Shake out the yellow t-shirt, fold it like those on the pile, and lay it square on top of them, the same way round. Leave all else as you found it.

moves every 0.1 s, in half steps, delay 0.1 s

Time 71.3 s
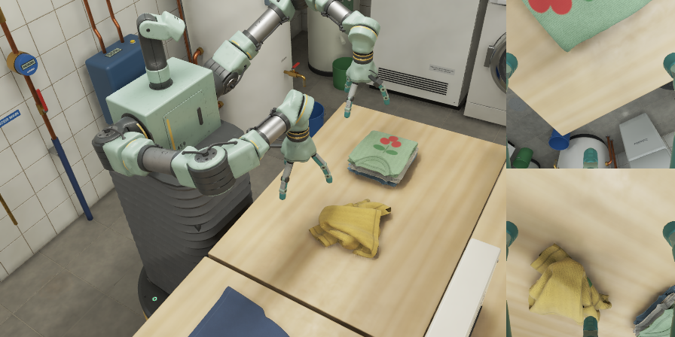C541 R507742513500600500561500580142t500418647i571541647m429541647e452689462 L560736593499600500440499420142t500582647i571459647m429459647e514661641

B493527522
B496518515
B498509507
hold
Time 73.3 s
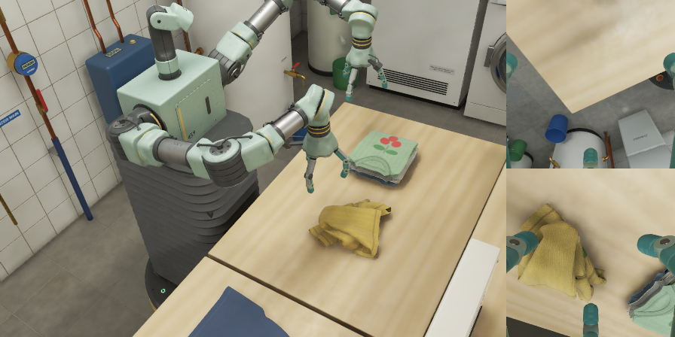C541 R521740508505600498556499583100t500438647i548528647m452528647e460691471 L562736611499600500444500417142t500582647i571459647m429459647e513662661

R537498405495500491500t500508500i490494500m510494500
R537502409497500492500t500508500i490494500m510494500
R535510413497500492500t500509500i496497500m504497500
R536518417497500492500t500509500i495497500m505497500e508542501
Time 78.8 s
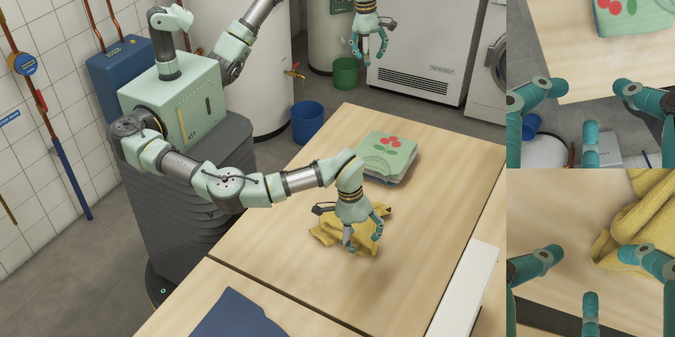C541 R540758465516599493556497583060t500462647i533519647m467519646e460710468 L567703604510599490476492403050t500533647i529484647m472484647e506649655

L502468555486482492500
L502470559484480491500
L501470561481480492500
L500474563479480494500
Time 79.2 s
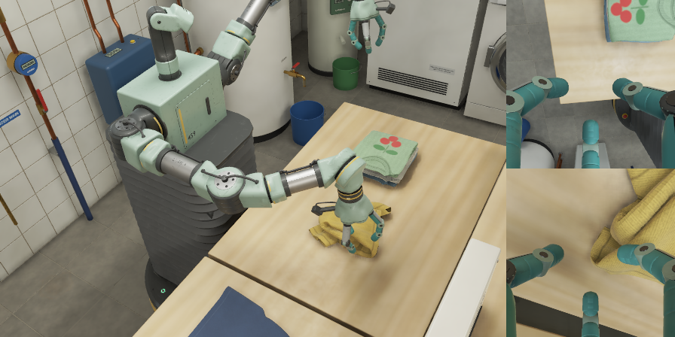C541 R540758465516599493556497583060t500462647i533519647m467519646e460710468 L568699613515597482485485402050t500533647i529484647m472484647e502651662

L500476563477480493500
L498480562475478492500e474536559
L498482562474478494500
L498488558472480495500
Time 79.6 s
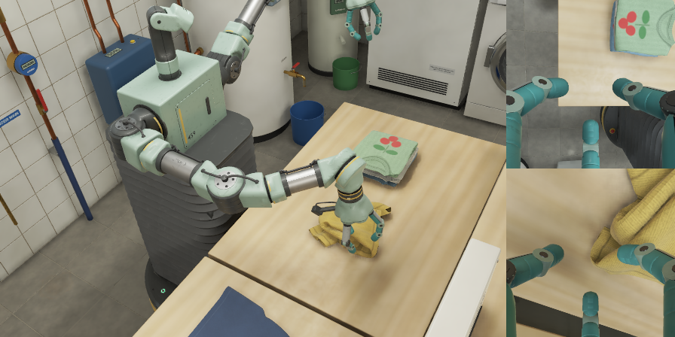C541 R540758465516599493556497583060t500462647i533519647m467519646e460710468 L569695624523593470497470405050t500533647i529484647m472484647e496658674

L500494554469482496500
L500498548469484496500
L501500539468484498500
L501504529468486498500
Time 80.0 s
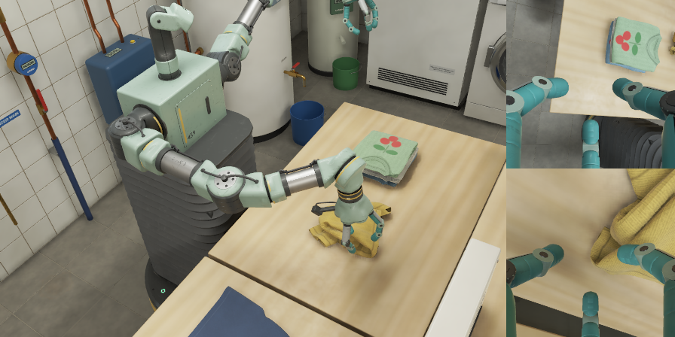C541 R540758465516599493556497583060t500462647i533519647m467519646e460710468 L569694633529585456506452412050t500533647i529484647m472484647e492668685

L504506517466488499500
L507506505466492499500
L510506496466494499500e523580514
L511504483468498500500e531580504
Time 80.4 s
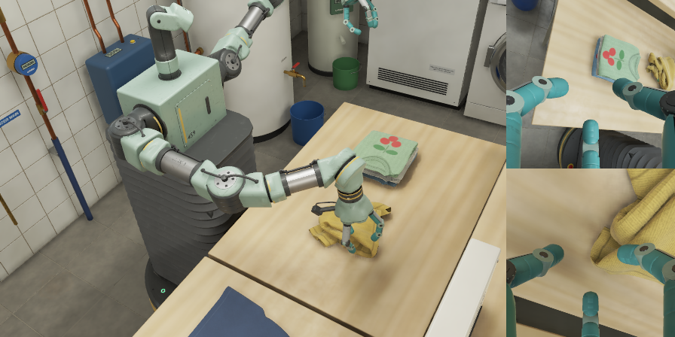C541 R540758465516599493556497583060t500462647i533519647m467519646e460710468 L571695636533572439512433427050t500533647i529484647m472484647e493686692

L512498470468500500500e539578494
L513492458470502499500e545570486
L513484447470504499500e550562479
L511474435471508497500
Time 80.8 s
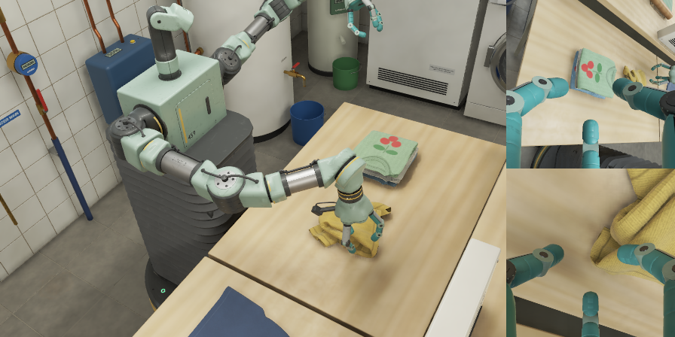C541 R540758465516599493556497583060t500462647i533519647m467519646e460710468 L575694629533559426511420442050t500533647i529484647m472484647e499698691

L509466426473510498500e562550458
L509464413476512501500
L513478393479510513500
Re507500505 L520510361487508531500e586520416
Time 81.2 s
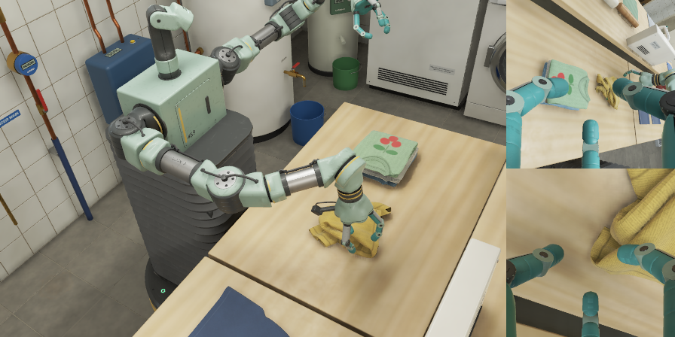C541 R540758465516599493556497583060t500462647i533519647m467519646e460710468 L577688613527547416509412454050t500533647i529484647m472484647e512708681

L521548336499504551500e583500408
Re506502507 L516574318508500564500e582490393
L504588309520496568500e585498375
R496498498e506502507 L493584322527490561500e574492370
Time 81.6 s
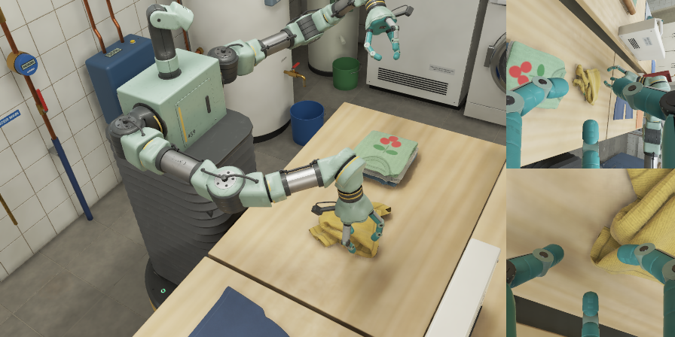C541 R540758465516599493556497583060t500462647i533519647m467519646e460710468 L580698587510553416534419453050t500533647i529484647m472484647e523708668

L480576332535488553500e563484368
L470566345538486544500e550476371
L463554358540484536500e541464372
L460548369541480527500e532460375
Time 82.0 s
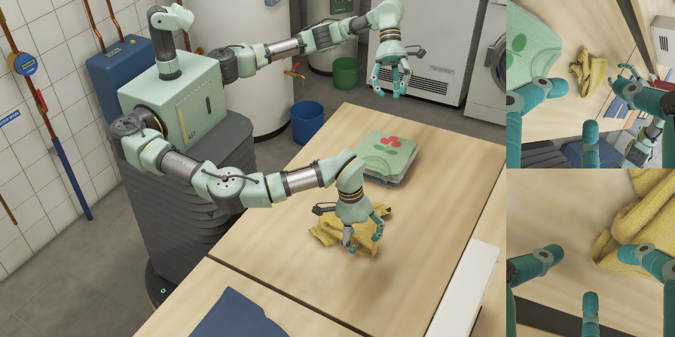C541 R540758465516599493556497583060t500462647i533519647m467519646e460710468 L577713557495571430561446442050t500533647i529484647m472484647e535706645

L459542384541478521500e520460381
L460534397540476514500e512460386
L463530411538476507500e505456392
L465522421536476502500e498456398
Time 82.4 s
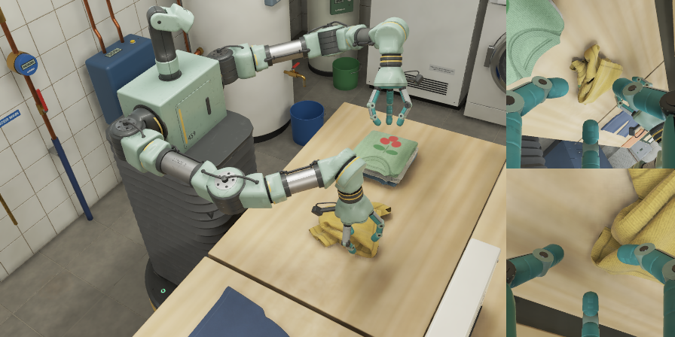C541 R540758465516599493556497583060t500462647i533519647m467519646e460710468 L570721537493586449575470441050t500533647i529484647m472484647e539698625

L469516433533476498500e494454403
L471512443530476495500e490460414
L477508452527476492500e486466423
L480504459523478490500e484466429
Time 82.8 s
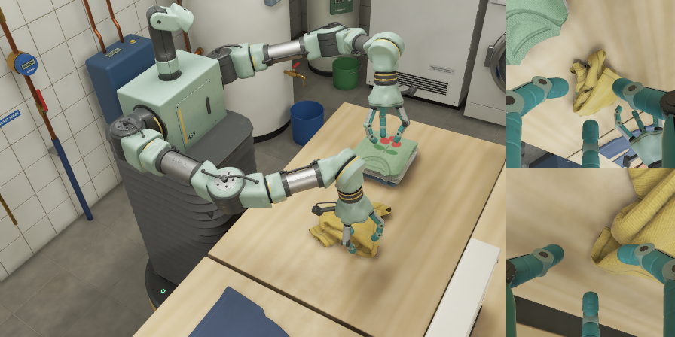C541 R540758465516599493556497583060t500462647i533519647m467519646e460710468 L565725526500594467583482447050t500533647i529484647m472484647e539690609

L483502467520480489500
L485498472517482490500
L488496478513486490500
L490496483510488491500
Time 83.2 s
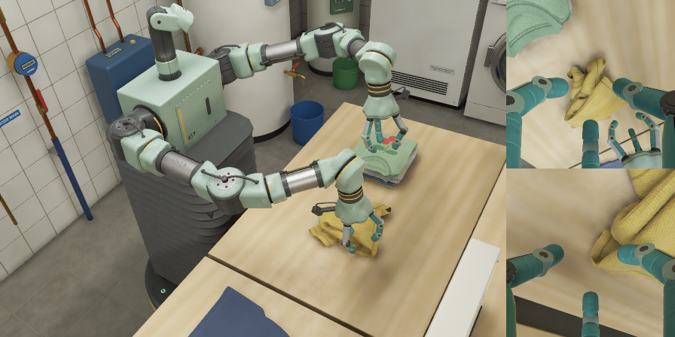C541 R540758465516599493556497583060t500462647i533519647m467519646e460710468 L563726519510598480588482457050t500533647i529484647m472484647e535684596

L494496489507490492500
L494498493507494494500
L496496498503496497500
hold
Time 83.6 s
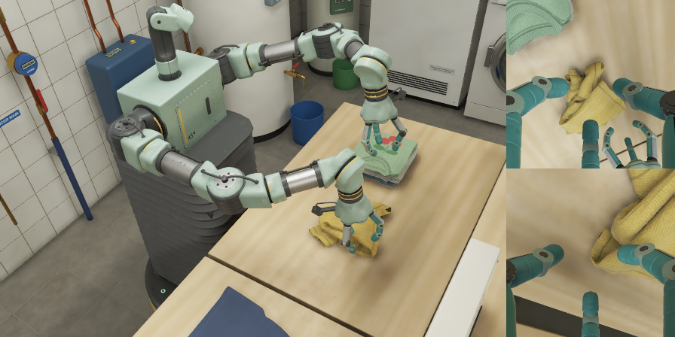C541 R540758465516599493556497583060t500462647i533519647m467519646e460710468 L563726518515598485590480460050t500533647i529484647m472484647e534682593

hold
hold
L499512491
L504528480
L508546471499500497500
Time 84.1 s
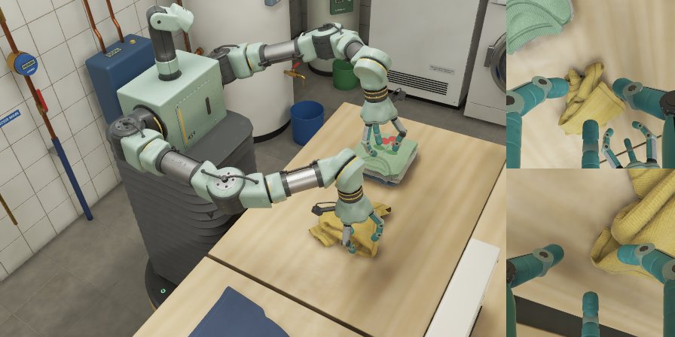C541 R540758465516599493556497583060t500462647i533519647m467519646e460710468 L563727517515598485590480460050t500533647i529484647m472484647e534682593

L512554466
L512562464
L516568461498500499500
L517568457497500497500
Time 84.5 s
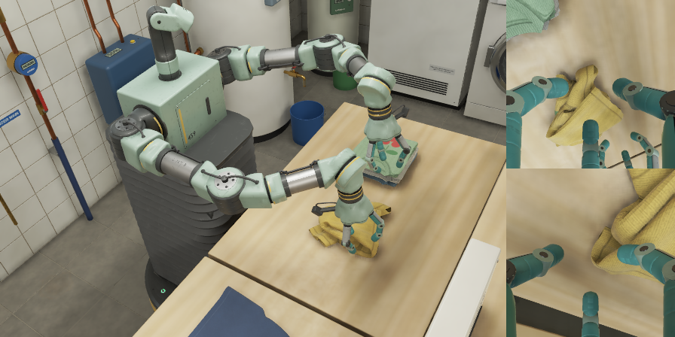C541 R540758465516599493556497583060t500462647i533519647m467519646e460710468 L565737511516598485590480460050t500533647i529484647m472484647e534688587

L516568455
L514564456497502497500
L511560461
L508550469
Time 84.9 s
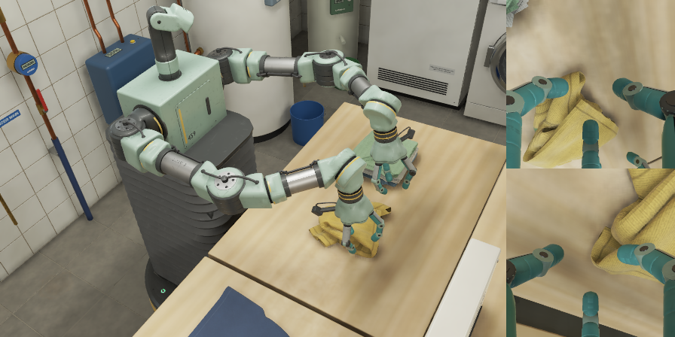C541 R540758464516599493556497583060t500462647i533519647m467519646e460710468 L569750503516597484589478460050t500533647i529484647m472484647e532696579

L504540474
L502524486499500497500
hold
L497500501
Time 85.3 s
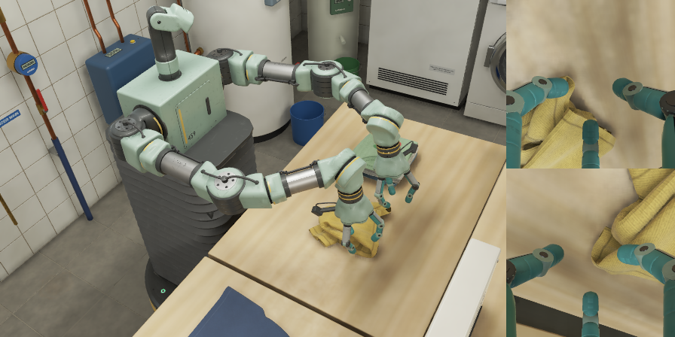C541 R540758464516599493556497583060t500462647i533519647m467519646e460710468 L570757498517597483589477460050t500533647i529484647m472484647e530702572

hold
hold
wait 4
R497500501t500509500i493496500m507496500 L497482514494502504500
R499504502t500512500i490494500m510494500 L496468524487504510500
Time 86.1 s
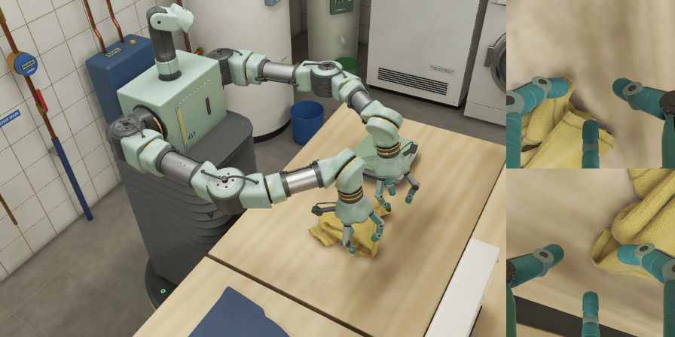C541 R540758464516599493556497583060t500462647i533519647m467519646e460710468 L570757498518597483589477460050t500533647i529484647m472484647e530702573

R502508501t500512500i490494500m510494500 L498456536481506514500
R504510502t500512500i490494500m510494500 L497452540478508517500
R504512500501500503500t500505500i496497500m506497500 L496446546475510520500
R503514499t500505500i496497500m504498500 L494442547473512524500
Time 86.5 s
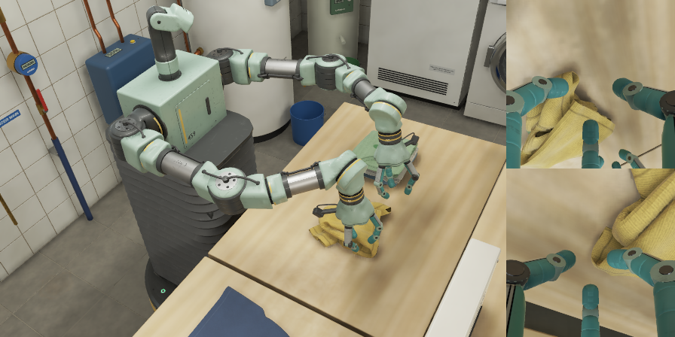C541 R541760464515599493556497583030t500478647i521512647m479512647e461711469 L570750504508595471589480459050t500533647i529484647m472484647e536701586

R503516499t500502499i498499499m502499499 L490442550470514525500
R504518502t500507497i491495496m508496496 L488444551470514527500
R502518501501500503500t500502499i497499499m502499499 L482450549469512528500
R501518503t500505498i493496497m506496497 L477452545469512528500
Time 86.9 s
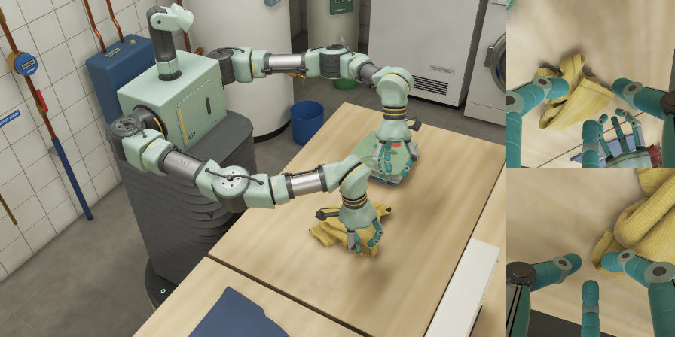C541 R542763464514599494556497583022t500482646i517510645m483510645e463712471 L568741511493590456588485455050t500533647i529484647m472484647e539702597

R499516502t500508497i491495496m510494496 L474458543468512530500
R498516504i490494495m510494495 L470462542471514529500
R494516504500502500500t500494503i506503504m495503504 L471466540471512529500
R491516505501502503500 L470466537473512528500
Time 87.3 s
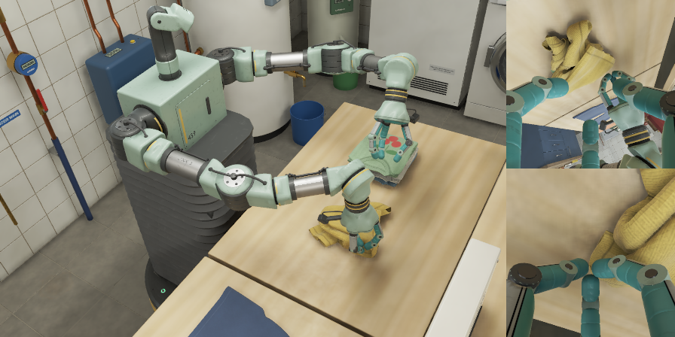C541 R543766464513599494556498583002t500490643i507504641m492504641e464713474 L564733518474577441587492451050t500533647i529484647m472484647e540706609

R491514507 L470470535474510526500
R491512507 L470474531478510523500
R493510508i501501500 L472482525481508520500
R491508507 L475484520485508516500
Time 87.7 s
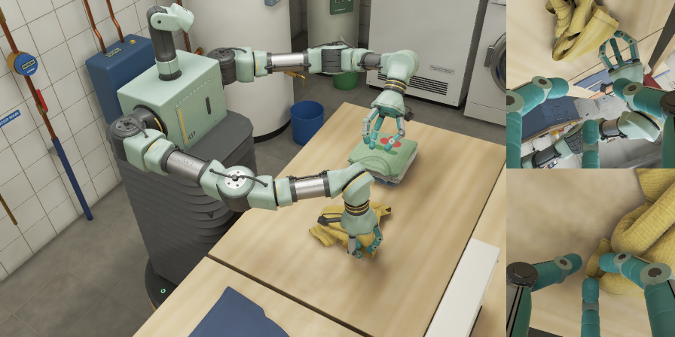C541 R542770465511599494557498582021t500481647i516509647m484509647e465715474 L559728525459561432584497446050t500533647i529484647m472484647e540711617

L482490512489506511500
hold
hold
hold
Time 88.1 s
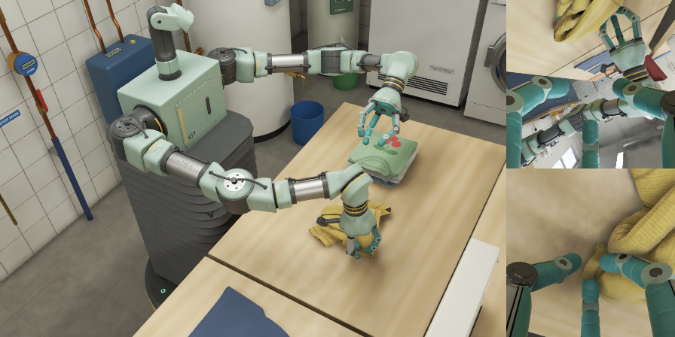C541 R542771466511599494557498582021t500481647i516509646m484509647e464716473 L556726527452552430582500443050t500533647i529484647m472484647e540715620

hold
hold
hold
L494496498
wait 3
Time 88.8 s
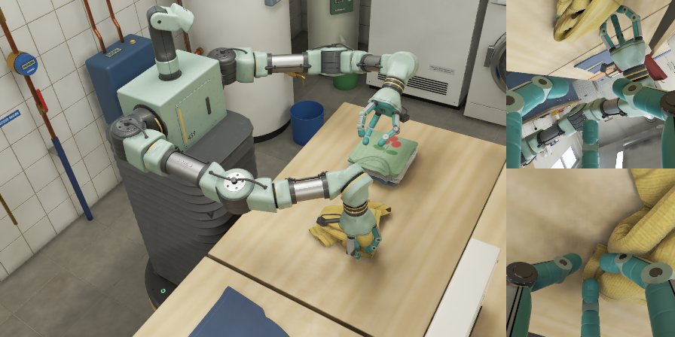C541 R542771466511599494557498582021t500481647i516509646m484509647e464716474 L556726527452552430582500443050t500533647i529484647m472484647e540715620

hold
R495500502
R495502502
R496504500
R496504498
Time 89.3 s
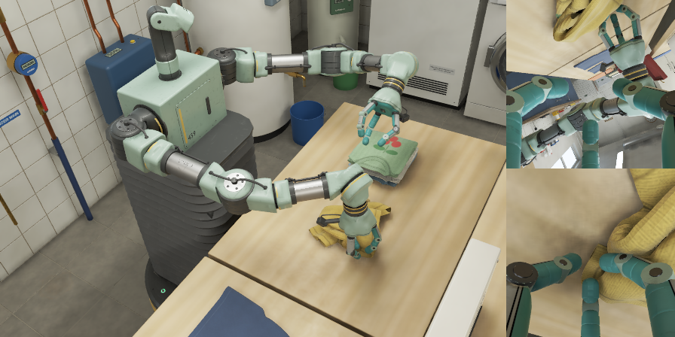C541 R542772466511599494557498582021t500481647i516509646m484509647e464716474 L556726527452552430582500443050t500533647i529484647m472484647e540714620

R496506500
R496506500
R496506500
R496506500
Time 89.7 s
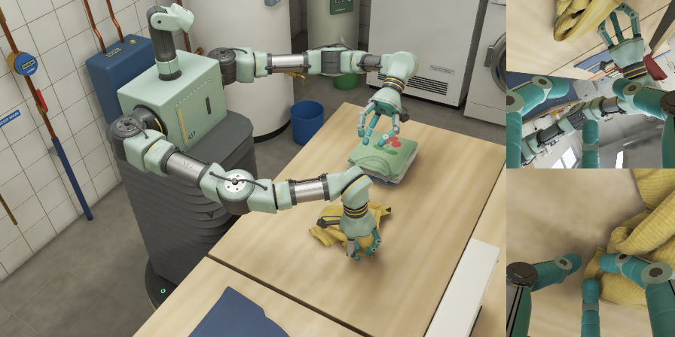C541 R542773466511599494557498582021t500481647i516509646m484509647e464717474 L556726527452552430582500443050t500533647i529484647m472484647e540715620

R496506500
R496506500
L498498499
hold
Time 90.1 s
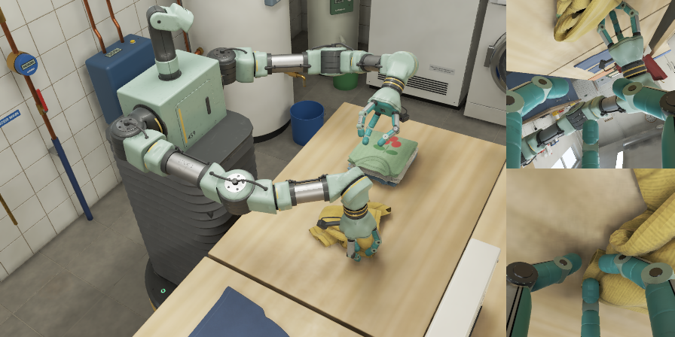C541 R542774466512599495557498582020t500481647i515509646m484509647e464718474 L556725527452552430582500443050t500533647i529484647m472484647e540714620

Ri502501502
hold
Ri503502502
Ri503502502
Ri504502502
Rt500505500i499500502m504498500
Ri498499501m505497500
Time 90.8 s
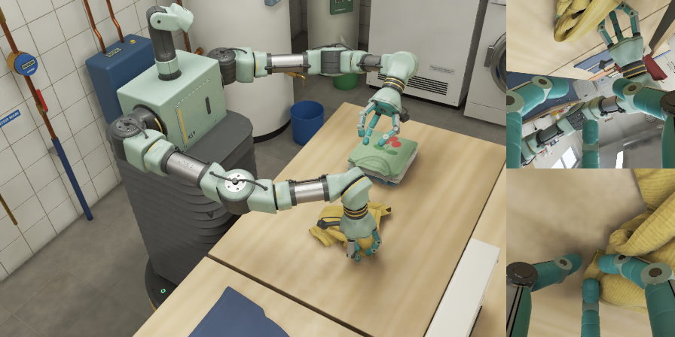C541 R542774466512599495557498582020t500481647i515509646m484509647e464718474 L556726527452552430582500443050t500533647i529484647m472484647e540714620

Rt500505500i497498501
Rt500505500i497498501m505497500
Rt500505500i498498501m505497500
Rt500505500i498498501m505497500
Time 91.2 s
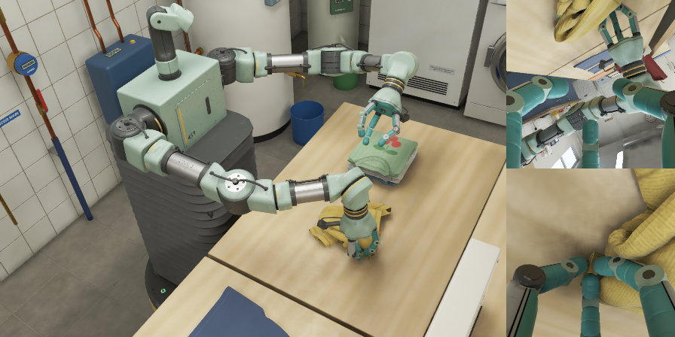C541 R542774466512599495557498582008t500488647i510506646m489506647e464718474 L556726527452552430582500443050t500533647i529484647m472484647e540714620

Rt500506500i497498501m506497499
Rt500506500m506496499
Rt500507499i496498500m503498498
Rt500505497i497498498m506496496
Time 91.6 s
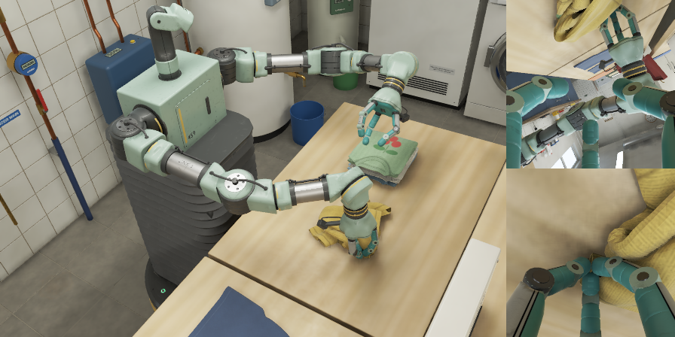C541 R542774466512599494557498582003t500492648i508505647m491505649e464718474 L556725527452552430582500443050t500533647i529484647m472484647e540714620

Rt500509495i492495495m511493494
Rt500511494i489492493m515492492
hold
hold
Ri489493494
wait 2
R494504500t500517490i482489488m521488486
Rt500525484i473483478m530483476
Rt500528481i470482474m533481471
R494502500i470482474
R492494499500498500500
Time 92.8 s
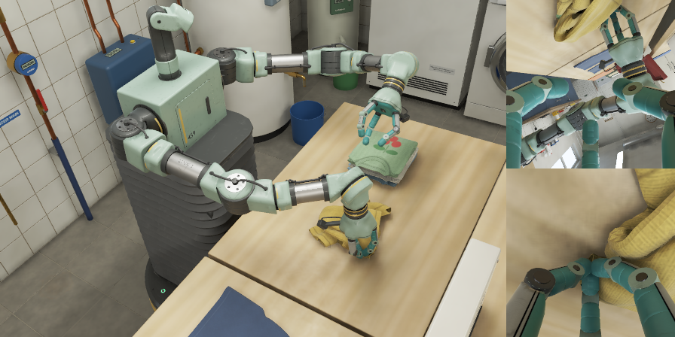C541 R542774466512599494557498582000t500493648i507505646m493504647e464718474 L556726527452552430582500443050t500533647i529484647m472484647e540714620

R492484499500496500500
R491472496498494499500
R491462496499494497500
R489456500499494497500
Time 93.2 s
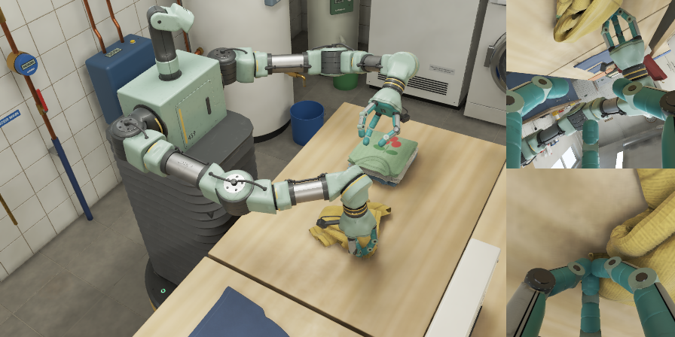C541 R542771466512599494555498584000t500493648i507505646m493504647e464717473 L556726527452552430582500443050t500533647i529484647m472484647e540714620

R487454501499494497500
R487452499497492497500
R489454495
R492460499499494497500
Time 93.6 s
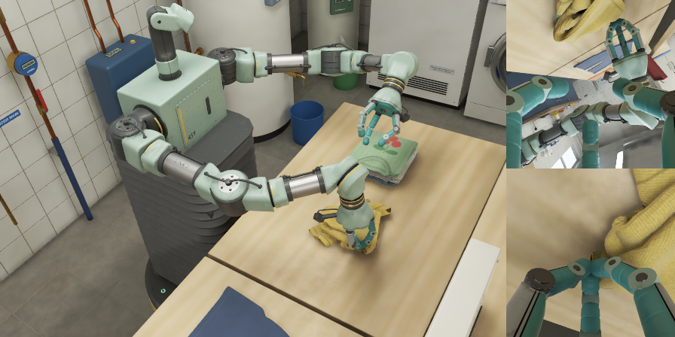C541 R540763466514599494551498586000t500493648i507505646m493504647e461714470 L556726527452552430582500443050t500533647i529484647m472484647e540714620

R492468499498496499500
R494480500
R496490500500498500500
hold
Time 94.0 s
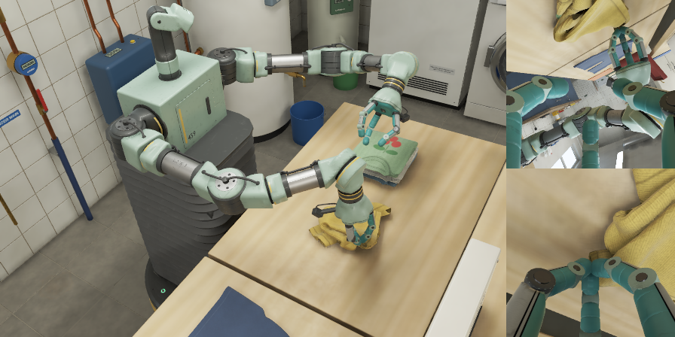C541 R540759465515599493549499587000t500493648i507505646m493504647e460711468 L556726527452552430582500443050t500533647i529484647m472484647e540714620

hold
hold
hold
hold
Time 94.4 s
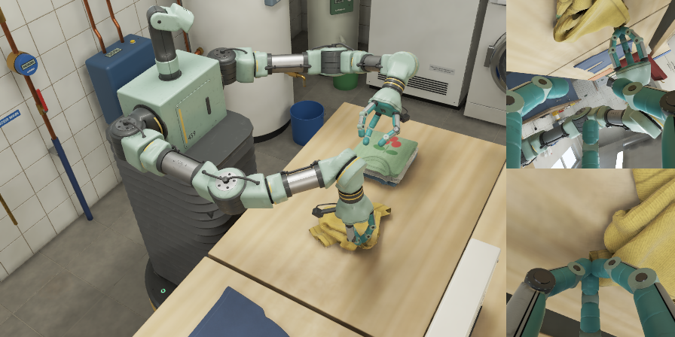C541 R540759465515599494549498587000t500493648i506505646m493504647e461711468 L556726527452552430582500443050t500533647i529484647m472484647e540714620

hold
hold
hold
hold
